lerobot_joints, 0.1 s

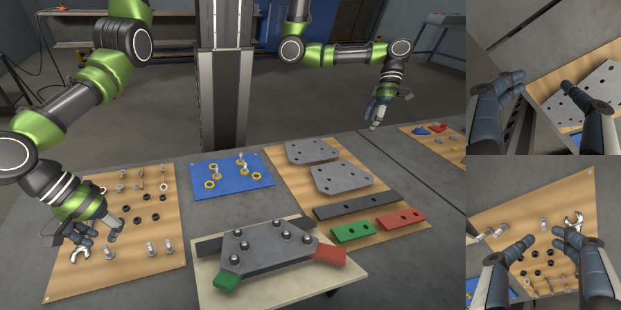R joints 33 30 50 38 -94 70, 565 -450 82, 0 0 -100, -25 -97 0, 26, tips 0 -22 145, 12 21 147, -12 21 146. L joints 51 -6 106 40 -96 99, 354 449 132, 0 0 -100, 82 -57 0, 55, tips 0 37 146, 12 -36 146, -12 -36 146. Torso joints 822. Base. Camera 890 -260 537, -74 24 -63, 28 96 4
{"right_j1.pos": 32.6, "right_j2.pos": 30.3, "right_j3.pos": 49.7, "right_j4.pos": 37.7, "right_j5.pos": -93.6, "right_j6.pos": 69.7, "right_grip.pos": 20, "right_thumb_x.pos": 0.0, "right_thumb_y.pos": -21.9, "right_thumb_z.pos": 145.4, "right_index_x.pos": 11.5, "right_index_y.pos": 21.0, "right_index_z.pos": 146.7, "right_middle_x.pos": -11.5, "right_middle_y.pos": 20.7, "right_middle_z.pos": 146.3, "left_j1.pos": 51.4, "left_j2.pos": -5.6, "left_j3.pos": 106.1, "left_j4.pos": 40.0, "left_j5.pos": -95.8, "left_j6.pos": 99.4, "left_grip.pos": 44, "left_thumb_x.pos": 0.0, "left_thumb_y.pos": 36.5, "left_thumb_z.pos": 145.6, "left_index_x.pos": 11.5, "left_index_y.pos": -35.9, "left_index_z.pos": 146.4, "left_middle_x.pos": -11.5, "left_middle_y.pos": -35.9, "left_middle_z.pos": 146.4, "t1.pos": 822.1, "forward.pos": 0.0, "left.pos": 0.0, "turn_left.pos": 0.0}

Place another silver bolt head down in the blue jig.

{"right_j1.pos": 32.7, "right_j2.pos": 33.0, "right_j3.pos": 40.3, "right_j4.pos": 37.6, "right_j5.pos": -88.4, "right_j6.pos": 65.5, "right_grip.pos": 21, "right_thumb_x.pos": 0.0, "right_thumb_y.pos": -22.0, "right_thumb_z.pos": 145.4, "right_index_x.pos": 11.5, "right_index_y.pos": 21.6, "right_index_z.pos": 146.7, "right_middle_x.pos": -11.5, "right_middle_y.pos": 21.0, "right_middle_z.pos": 146.4, "left_j1.pos": 51.4, "left_j2.pos": -5.6, "left_j3.pos": 106.1, "left_j4.pos": 40.0, "left_j5.pos": -95.8, "left_j6.pos": 99.4, "left_grip.pos": 44, "left_thumb_x.pos": 0.0, "left_thumb_y.pos": 36.5, "left_thumb_z.pos": 145.7, "left_index_x.pos": 11.5, "left_index_y.pos": -35.6, "left_index_z.pos": 146.3, "left_middle_x.pos": -11.5, "left_middle_y.pos": -35.6, "left_middle_z.pos": 146.3, "t1.pos": 822.1, "forward.pos": 0.0, "left.pos": 0.0, "turn_left.pos": 0.0}
